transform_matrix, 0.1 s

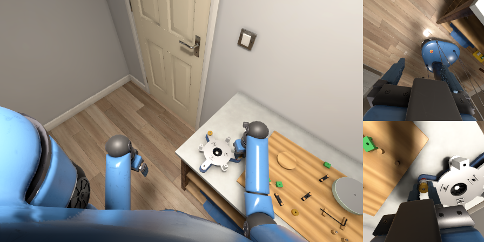R 492 -143 60, 0 0 -100, -41 91 0, 25. L 263 287 110, 0 0 -100, 0 -100 0, 94. Base. Camera 97 23 836, 53 17 -83, 31 -95 0
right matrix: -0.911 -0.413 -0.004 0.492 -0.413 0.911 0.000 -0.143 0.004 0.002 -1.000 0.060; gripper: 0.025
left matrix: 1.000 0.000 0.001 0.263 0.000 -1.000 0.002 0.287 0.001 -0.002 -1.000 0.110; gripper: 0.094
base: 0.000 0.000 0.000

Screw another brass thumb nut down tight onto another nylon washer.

right matrix: -0.926 -0.376 -0.004 0.492 -0.376 0.926 0.000 -0.144 0.004 0.002 -1.000 0.060; gripper: 0.040
left matrix: 1.000 0.000 0.001 0.264 0.000 -1.000 0.002 0.287 0.001 -0.002 -1.000 0.110
